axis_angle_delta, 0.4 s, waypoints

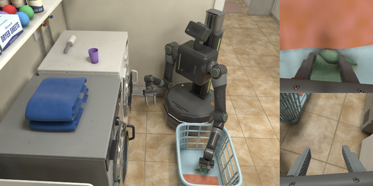R 440 -114 381, 35 51 -79, 90 -41 14, 60. L 422 492 53, 9 6 -99, 56 -83 0, 44. Camera 1517 951 1751, -51 -57 -64, -74 67 0

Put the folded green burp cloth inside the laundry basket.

right rotation: -0.72 -0.61 0.33 0.1
left position: -2.2 -1.1 5.4; rotation: -0.59 0.81 0.00 5.5; gripper: 6.9
